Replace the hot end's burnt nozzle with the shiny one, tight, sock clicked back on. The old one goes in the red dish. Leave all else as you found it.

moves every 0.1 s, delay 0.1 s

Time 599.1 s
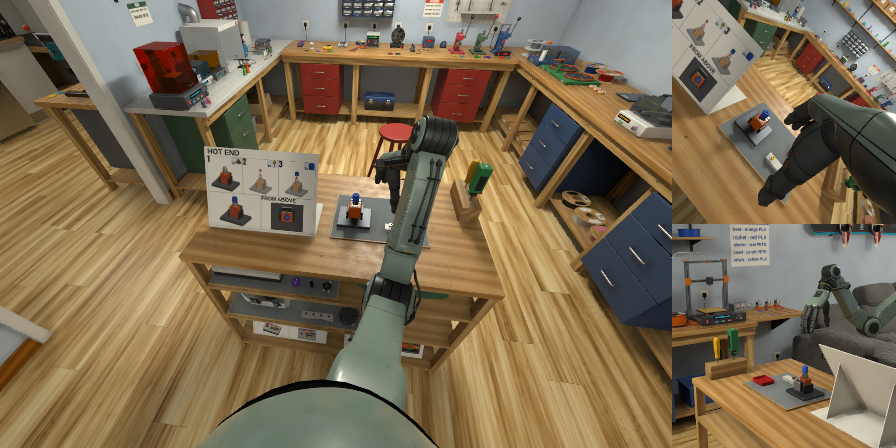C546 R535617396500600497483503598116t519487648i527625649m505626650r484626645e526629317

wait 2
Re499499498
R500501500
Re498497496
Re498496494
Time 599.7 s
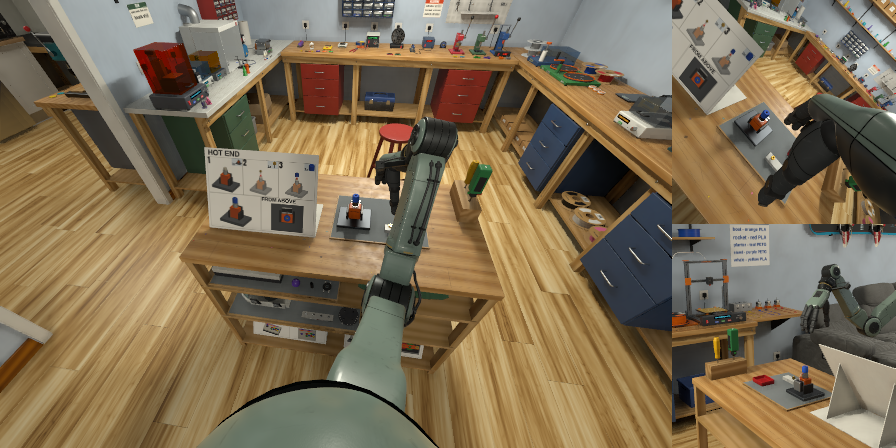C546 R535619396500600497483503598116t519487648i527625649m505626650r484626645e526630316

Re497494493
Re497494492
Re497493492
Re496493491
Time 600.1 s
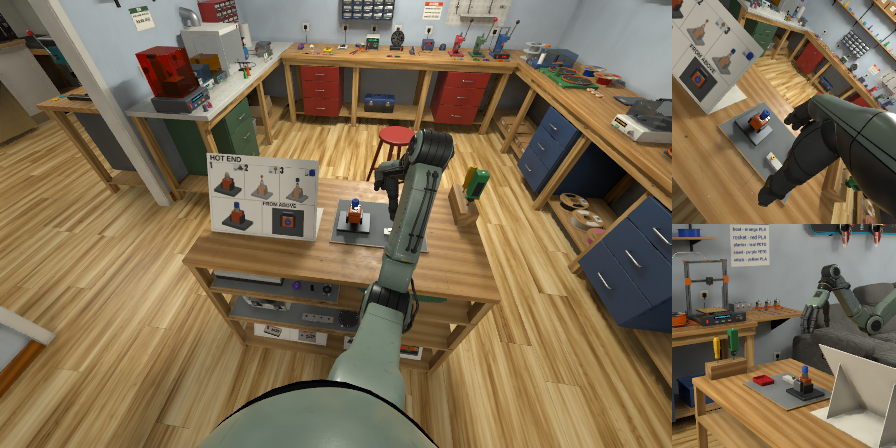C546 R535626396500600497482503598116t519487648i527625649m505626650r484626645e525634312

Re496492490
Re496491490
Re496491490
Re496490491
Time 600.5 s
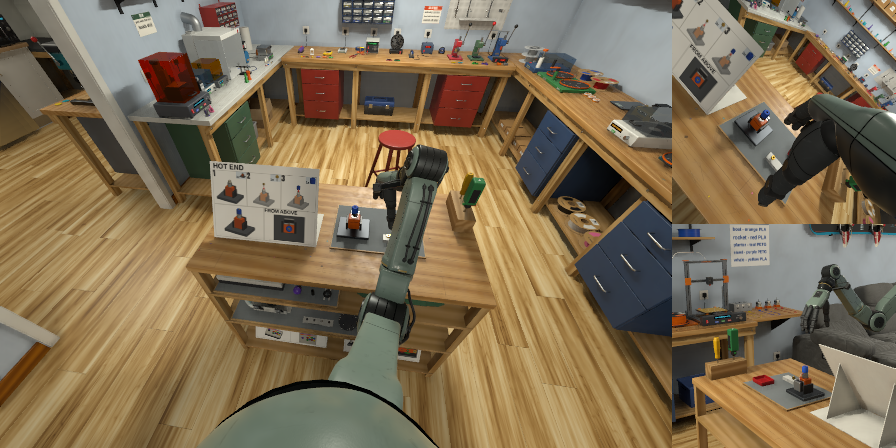C546 R535635396500600497482503598116t519487648i527625649m505626650r484626645e523638308

Re496490491
Re496490491
Re497491492
Re497492493
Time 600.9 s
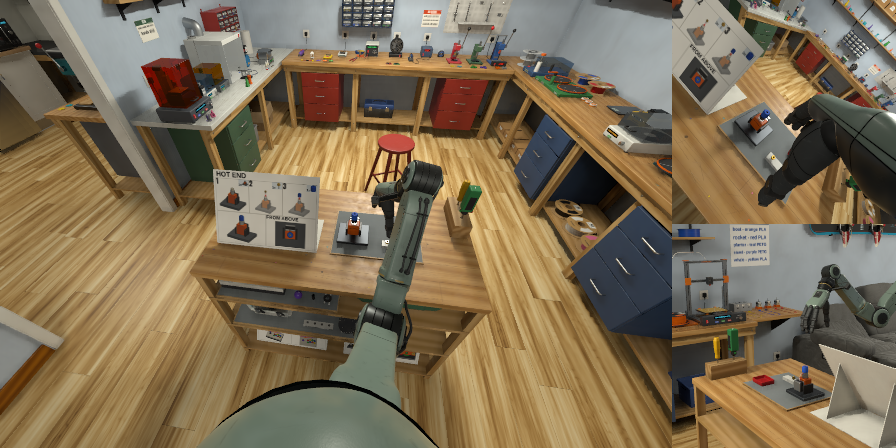C546 R535644396500600497482503598116t519487648i527625649m505626650r484626645e522643305

Re498493494
R500499500e498494495
hold
Re499497498
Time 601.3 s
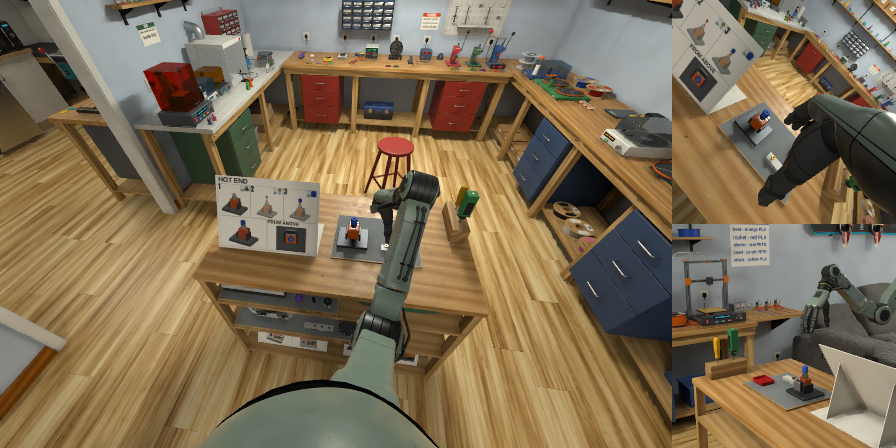C546 R535649396500600497482503598116t519487648i527625649m505626650r484626645e521645303

hold
hold
hold
hold
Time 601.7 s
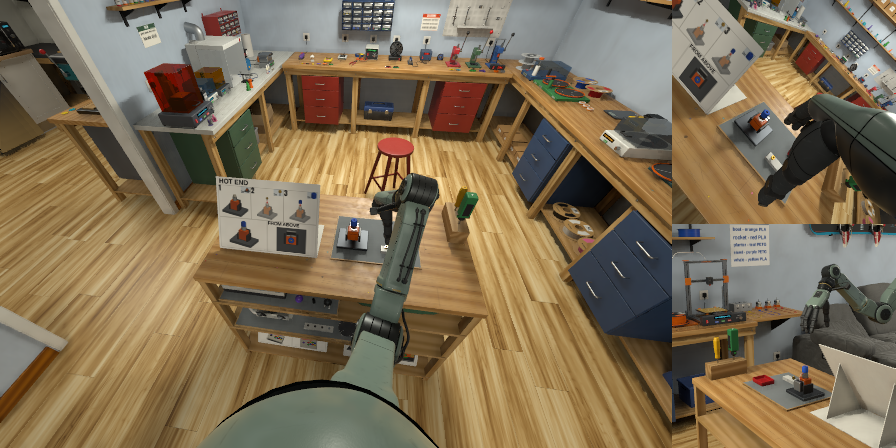C546 R535650396500600497483503598116t519487648i527625649m505626650r484626645e521646302

hold
B507500500
B519500500
B531500500
B541500500
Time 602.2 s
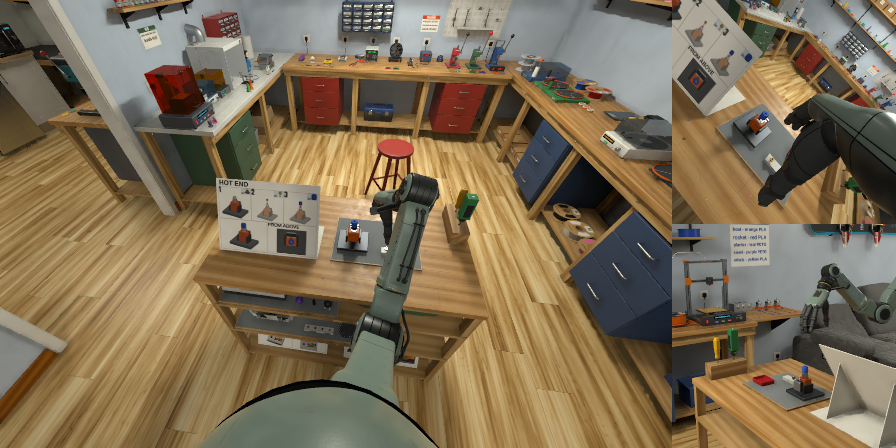C546 R535649397500600498483502598116t519487648i527625649m505626650r484626645e520646306

B548500500
B551500500
B551500500
B548500500
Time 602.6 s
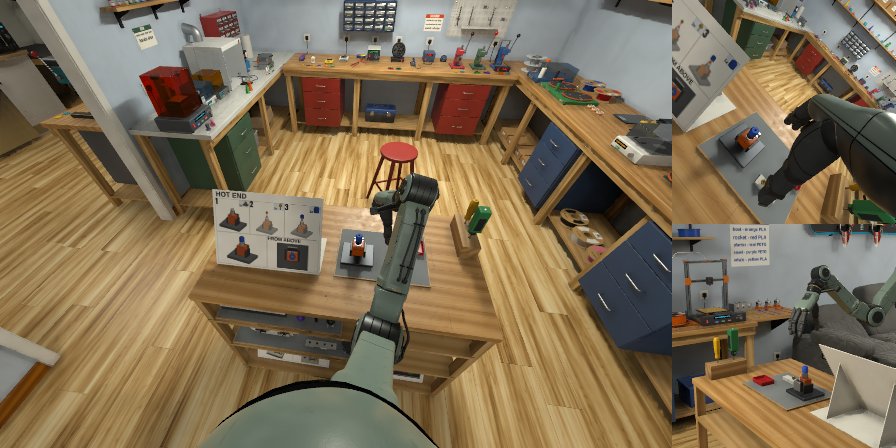C546 R535650396500600497482503598116t519487648i527625649m505626650r484626645e520646305

B541500500
B531500500
B519500500
hold
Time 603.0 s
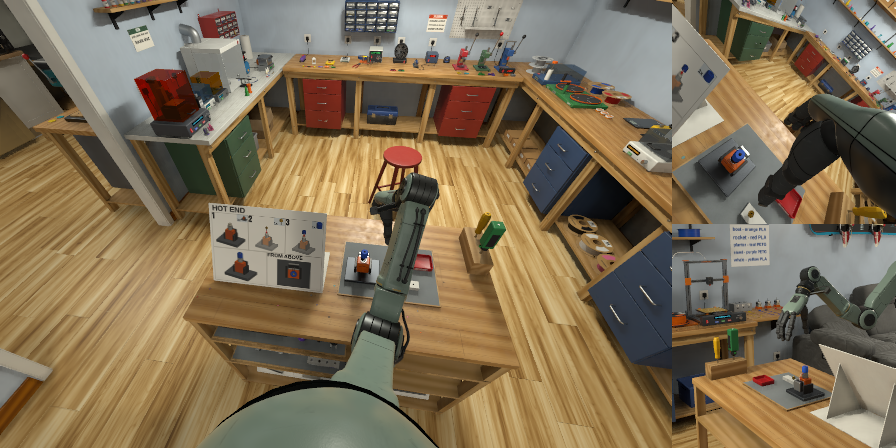C546 R535650395500600497482503598116t519487648i527625649m505626650r484626645e521646301

hold
hold
hold
hold
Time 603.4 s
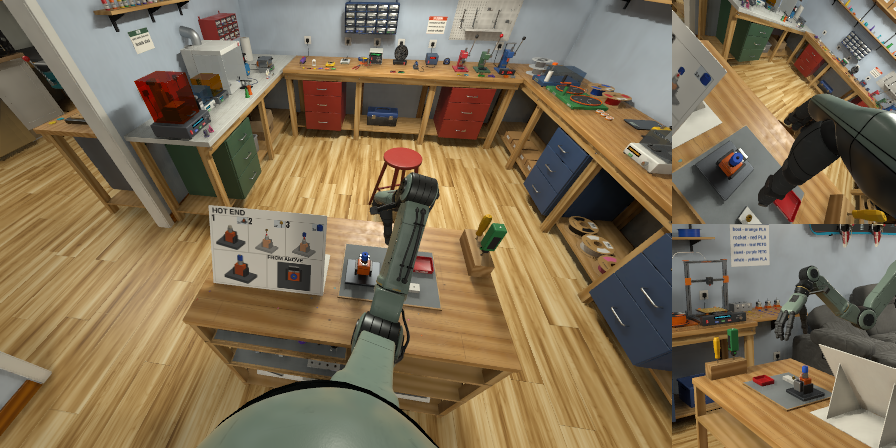C546 R535650396500600498482502598116t519487648i527625649m505626650r484626645e521646303

hold
hold
hold
hold
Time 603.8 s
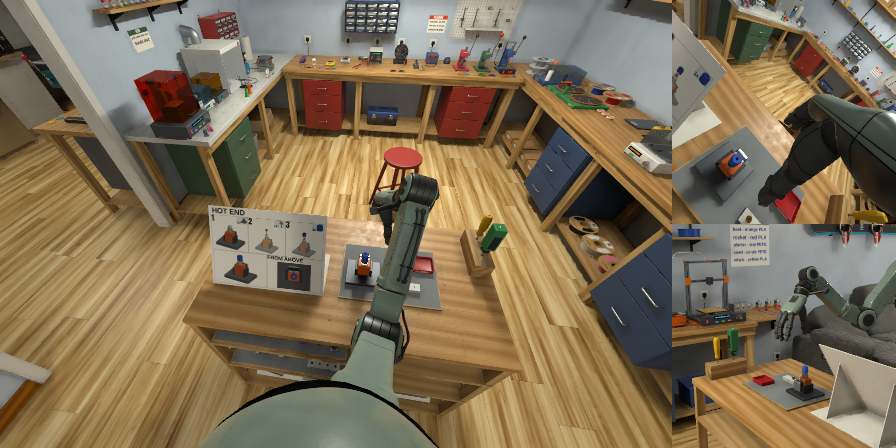C546 R535650396500600497482503598116t519487648i527625649m505626650r484626645e521646302

hold
hold
Ri501500500r500496501
Ri502500500m501500500r500473498
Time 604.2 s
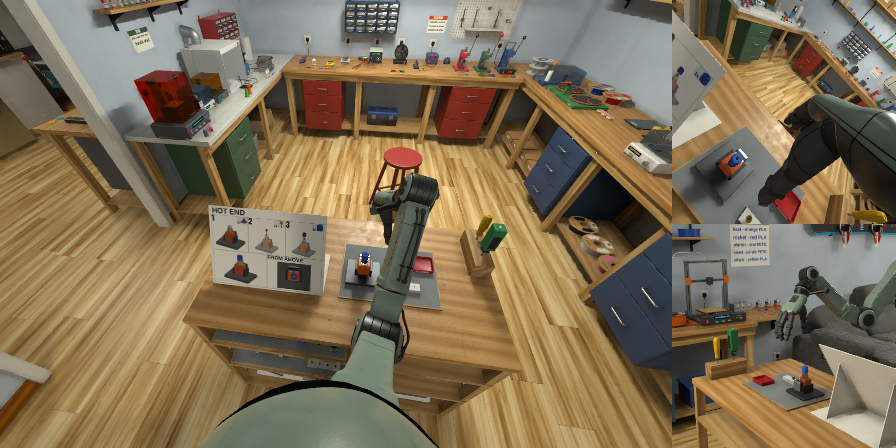C546 R535650396500600497482503598116t519487648i527625649m505626650r484626645e521646302

Ri503500500m502500500r501432476
Rm503500500r502429446
Rr503455439
Rr502487458
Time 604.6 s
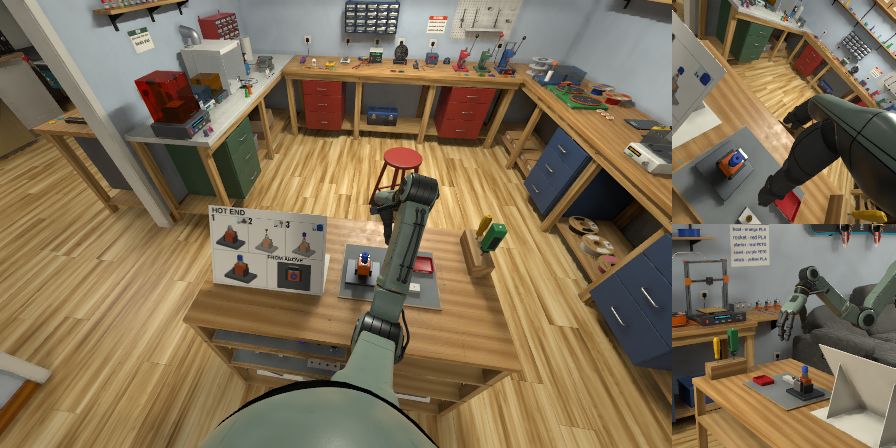C546 R535650396500600497483503598116t519487648i530625649m508626650r485552608e521646302

Rr501501486
Rr500500495
R498502499t500502501i500495501m500498500r500500498
R494510498t500505501i500494501m500495500
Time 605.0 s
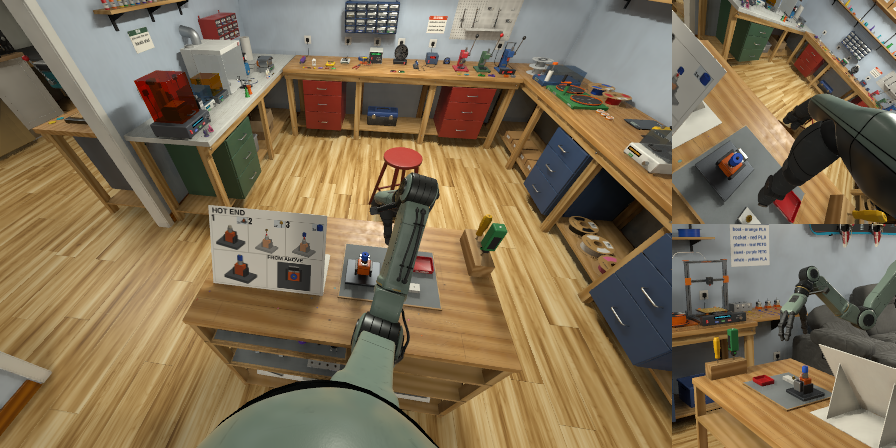C546 R535650396500600497483503598116t519487647i530625649m508626650r486549581e521646302

R490517496t500507501i500492500m500493500
R487520495t500509501m500491500
R487520496t500510501i500495500m500490500
R488520496i500494500m500489500
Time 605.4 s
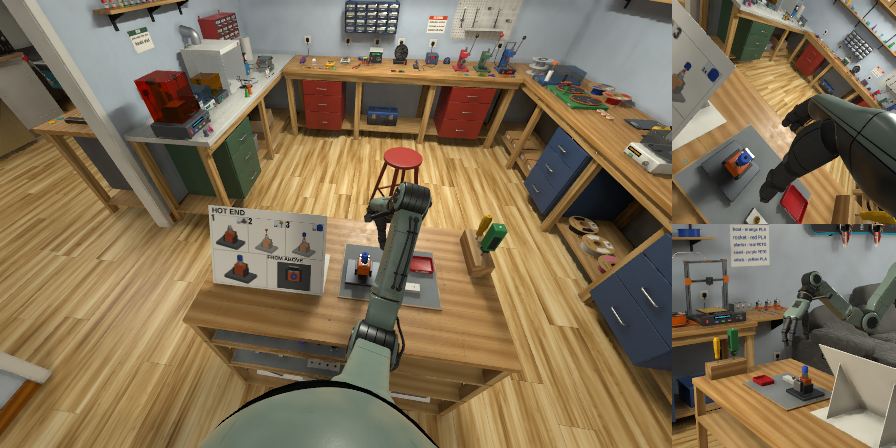C546 R530657394500600497482503598103t520495649i530616650m508617650r486548580e517651297

R489520496t500506499i500491500m500489500
R492520497t500503498i501489500m500489500
R495519498t500506499i501489500m500490500
R496519498t500508500i500489500m500495500
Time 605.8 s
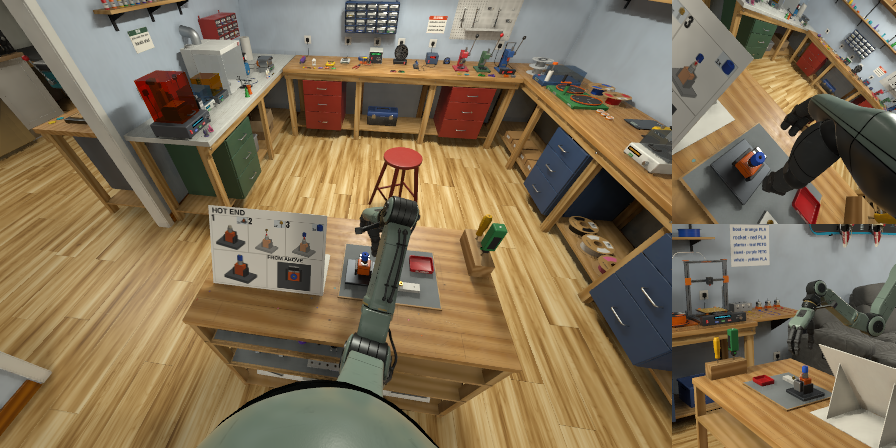C546 R526666393500600497482503598082t520503649i531605650m508603650r486548580e514655292

R496518498t500510500i500495500m500495500
R496518498t500511500i500495500m500495500
R496516499t500510500i500495500m500495500
Rt500503500m500495500
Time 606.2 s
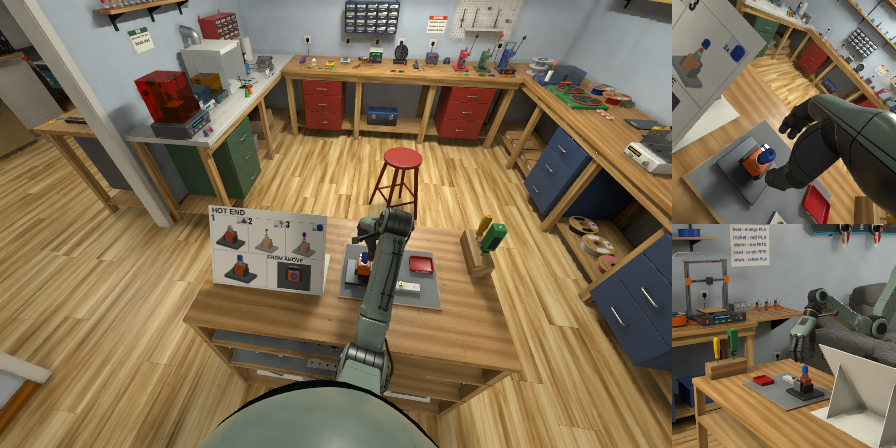C546 R524674392500600497483503598063t520515649i531596650m508596650r486548580e512657289

R499502499t500503500i500496500m500496500
Rt500503500m500497500
R500500500t500506499i500497500m500497499r500500499
R500501501t500501500i500498500m500498500
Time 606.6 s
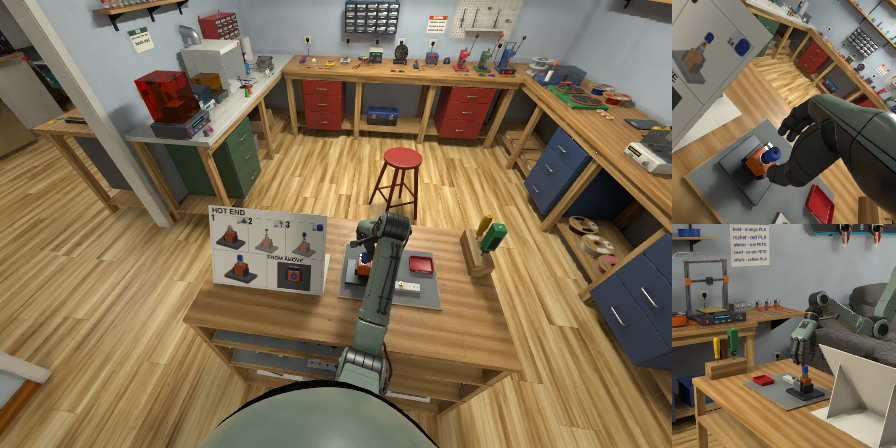C546 R524676392500600497483503598053t520520649i531591650m508592650r486548580e512657288

R500507500t500502500i500498500m500498500
R500512500t500504500i500498500m500498500
R500514500t499500500i500499500m501500500r500500501
R500513499t500502500i500497500m500497500
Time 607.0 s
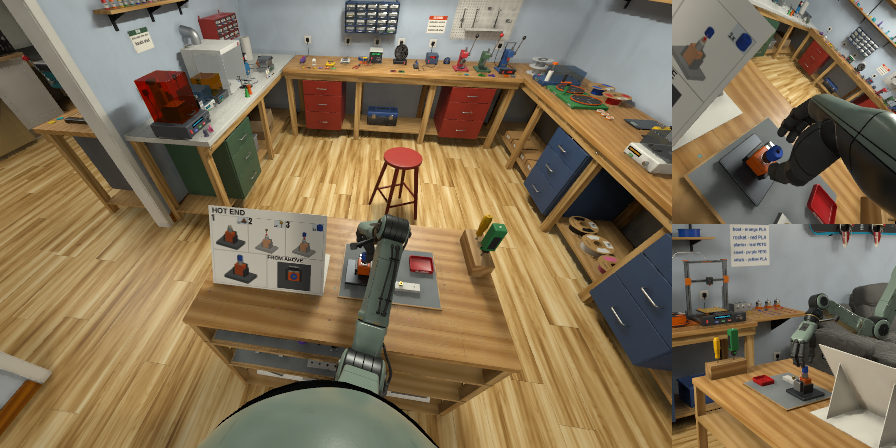C546 R524680392500600497482503598047t520524649i531589650m508589650r486548579e511658287

R500512499t500502500i500499500m500499500
R500509500t501510498i499496499m500496499r500500498
R500505500t500501500i500499500m500499500r500500499
Rt500502500i500499500m500499500
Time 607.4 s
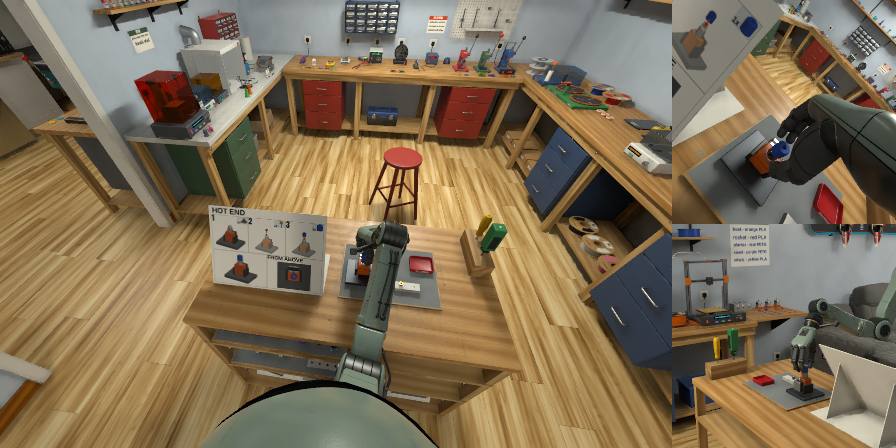C546 R524684392500600497482503598039t520529648i530586649m508586649r486549579e511659285

Rt500509499i500495500m500495499r500500498
Rt500500501i500499500m500499500r500500501
Rt500501501i500497501m500496501
Rt499501501i500497500m500497501
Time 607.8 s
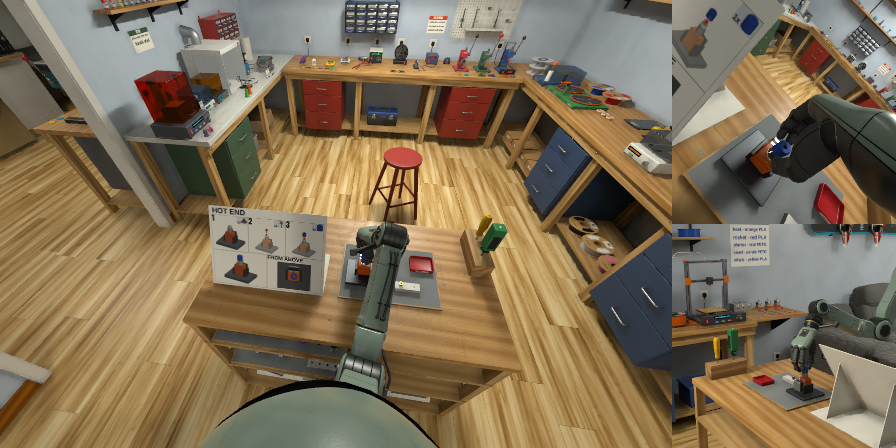C546 R524684392500600497482503598033t520532648i530583650m508584649r486548579e511659285

hold
Rt500505500i500494500m500495500
Rt500505500m500495500
Rt500505500i500496500m500495500
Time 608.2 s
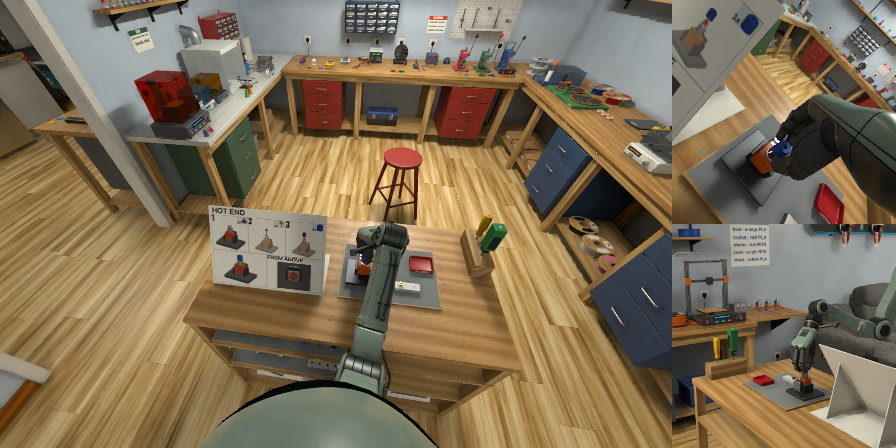C546 R524684392500600497482503598026t519535649i530579650m508579650r486548580e511659285

Rt500505500i500494500m500495500
Rt500500499m500495500
Rt500503499i500499499m500499499
R500500500t501514496i499495498m499494497r500500498
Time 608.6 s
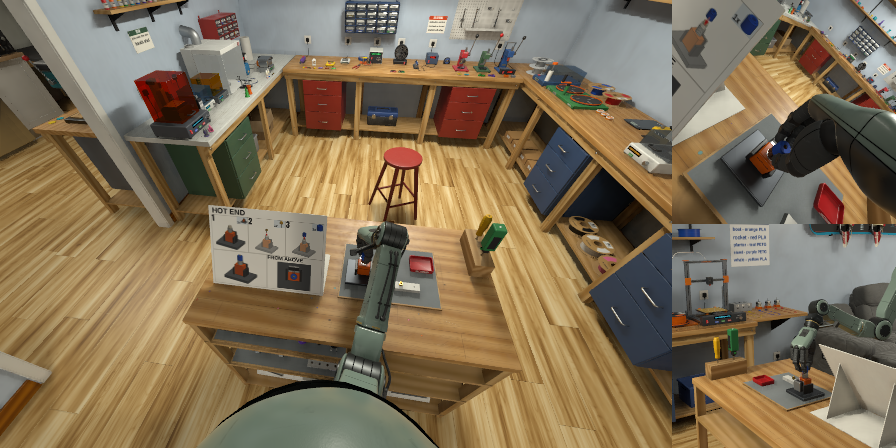C546 R524684392500600497483503598020t519536649i531575651m508575651r486548580e511659285

Rt502525492i498491496m499490495r500500496
Rt503529490i498487496m499488495
Rt503527490r500500496
Rm500488495r500500497
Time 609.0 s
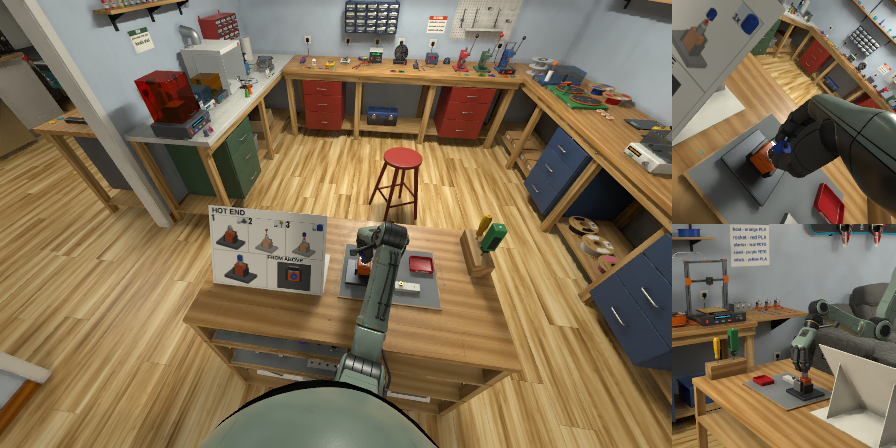C546 R524685392500600497482503598016t520539648i530574650m508574649r486549576e511659285

Rr500500497
Rr500501497
Rr500501497
R499498501
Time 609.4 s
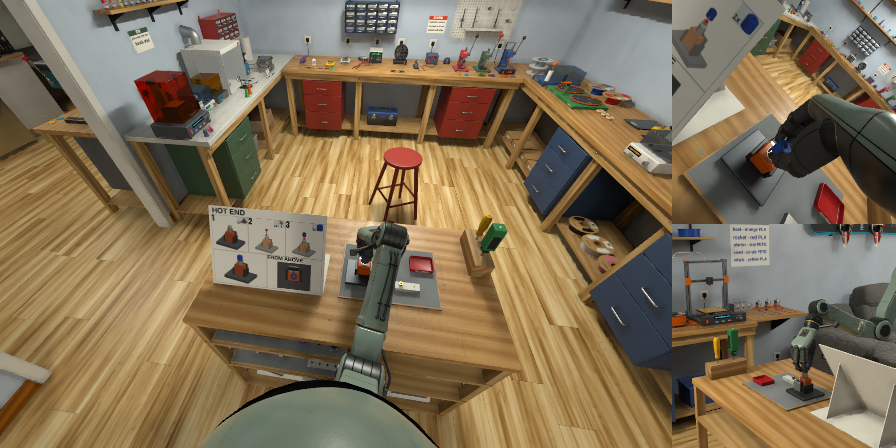C546 R524685392500600497483503598016t520539648i531574650m508574649r486549572e511659285

R499497501r500501497
R500496501
R500495501
R500495500r500501498
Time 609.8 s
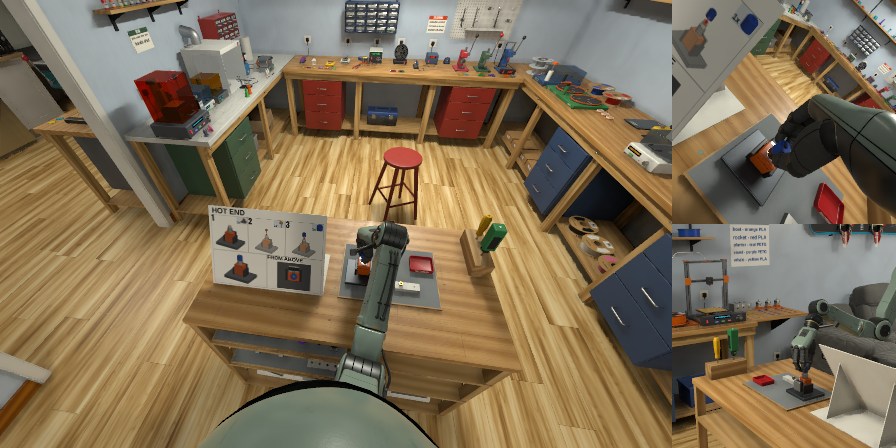C546 R524684392500600497483503598016t520539648i531574650m508574649r486550569e511659286

R500496500
R499496500
R499496500
R500495500
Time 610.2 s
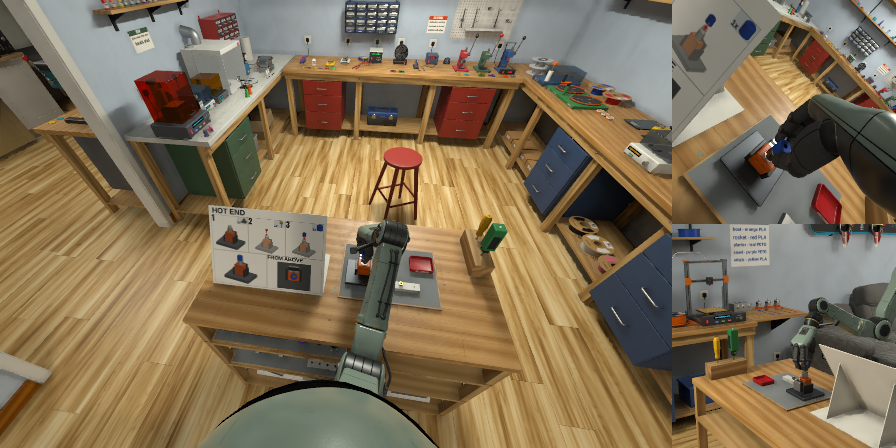C546 R524682392500600497483503598016t520540648i531574650m508574649r486551567e511659286

R500495500
hold
R500500500
hold
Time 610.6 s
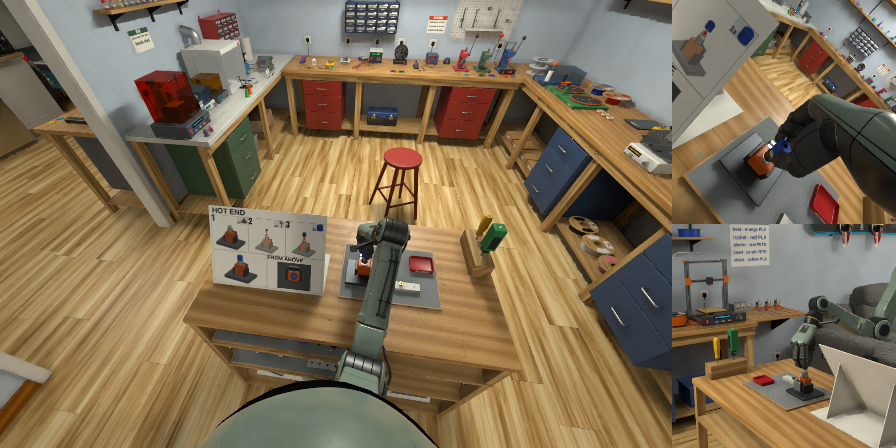C546 R524681392500600497483503598016t520540648i531574650m508574649r486551567e511658287

hold
R500494500
R500488500
R500486500
R502487501
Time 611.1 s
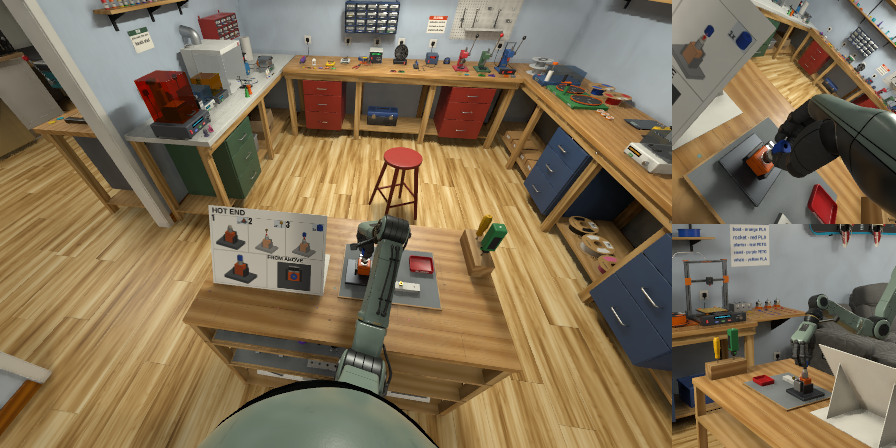C546 R524677392500600497483503598016t520540648i531574650m508574649r486551567e512657288

R511489504
R522493506
R531503508
R536511510
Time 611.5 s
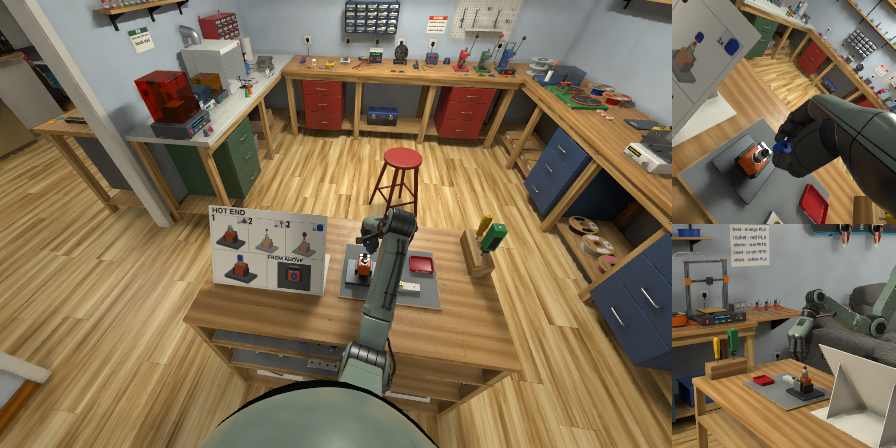C546 R531674394500600497482503598016t520540648i531574650m508574649r486551567e516654292

R538515511
R536516511
R530524509
R524532507
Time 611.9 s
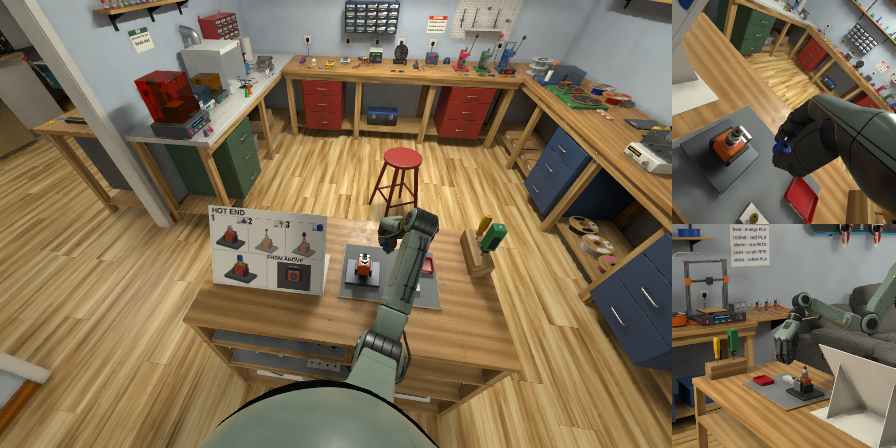C546 R547681399500600497482503598016t520540648i531574650m508574649r486551567e523650295

R522535506
R519536506
R512538503
R503537501t502526491i498486495
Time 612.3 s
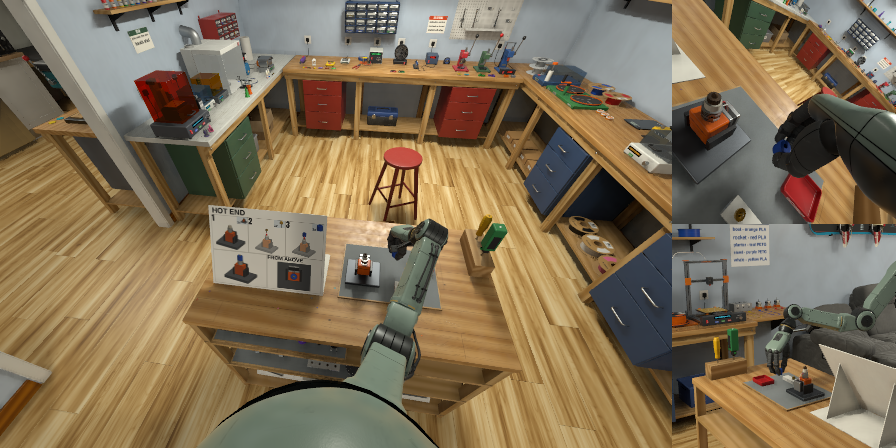C546 R556697402500600497482503598016t520540648i531574650m508574649r486551567e527648297

R499526500
R498514500
R499509499
R500508499
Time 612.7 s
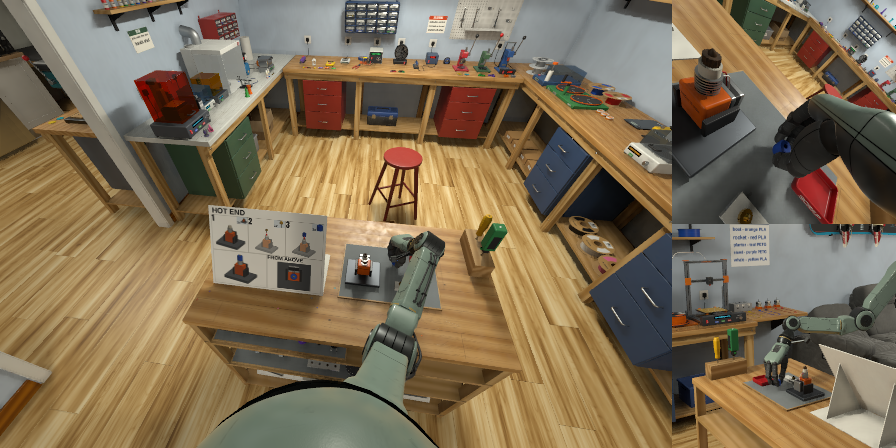C546 R556707402500600497482503598016t519540648i531574650m508574649r486551567e527648296

R500504500
hold
hold
hold
